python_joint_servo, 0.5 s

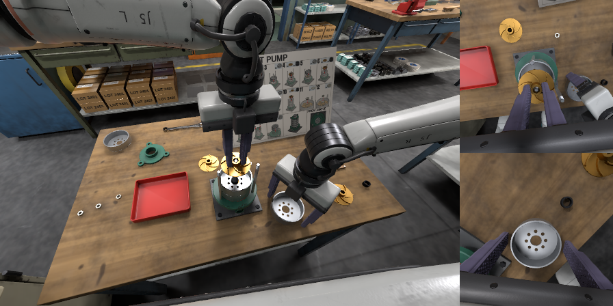R joints 104 49 -124 131 -99 66 -45, 323 -196 22, 0 0 -100, -81 -58 0, 106. L joints 113 4 -100 91 -67 81 -91, 388 -53 183, 0 0 -100, 10 -100 0, 21. Torso joints 338. Base. Head -7 50. Camera 146 -9 502, 63 -8 -77, -12 -99 0
right.servo_j([1.813, 0.857, -2.165, 2.290, -1.722, 1.157, -0.778])
right.gripper.move(0.106)
left.servo_j([1.965, 0.063, -1.749, 1.592, -1.175, 1.422, -1.581])
left.gripper.move(0.021)
torso.move(0.338)
base.move(0.000, 0.000, 0.000)
head.move(-0.122, 0.880)

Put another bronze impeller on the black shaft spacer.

left.servo_j([1.959, 0.062, -1.754, 1.595, -1.181, 1.416, -1.578])
left.gripper.move(0.019)
